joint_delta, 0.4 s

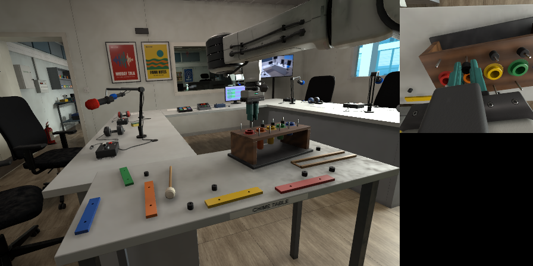R joints -9 86 91 70 -87 -88 -49, 835 -284 175, 0 0 -100, -21 -98 0, 17. Torso joints 438. Base. Camera 297 429 340, 77 -59 -25, -62 -78 -6

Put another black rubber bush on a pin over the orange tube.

R501476508493520517504483 B500500500
